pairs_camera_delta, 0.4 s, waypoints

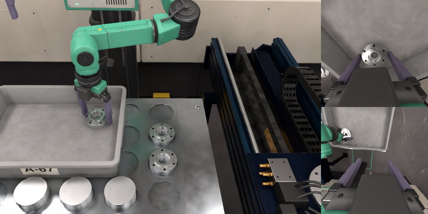R -409 -231 691, -2 72 69, -100 0 -3, 80. L -195 27 858, -2 72 69, -90 -32 30, 80. Camera 643, 2 -72 -69

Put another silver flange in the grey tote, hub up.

R: position x=+0 y=+1 z=+0 rotation rx=-0.1 ry=+0.0 rz=+0.1 | L: position x=+11 y=-44 z=-48 rotation rx=+0.0 ry=-0.4 rz=-0.2
